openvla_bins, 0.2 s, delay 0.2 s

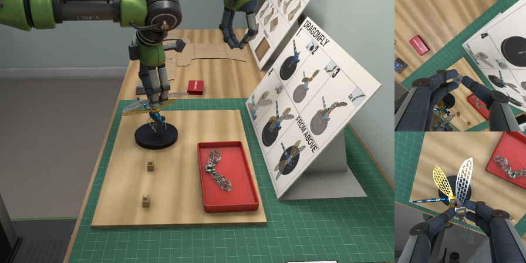R -104 -83 872, 1 85 53, 52 45 -72, 14, tips 0 -15 145, 12 16 147, -12 16 147. L 108 -235 973, 0 84 55, 75 36 -55, 5, tips 0 11 144, 12 -13 145, -12 -9 145. Base. Camera 544, 0 -84 -54

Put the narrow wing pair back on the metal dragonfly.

127 128 129 128 128 128 1 128 128 128 128 128 128 128 128 128 128 128 128 128 128 128 1 128 128 128 128 128 128 128 128 128 128 128 128
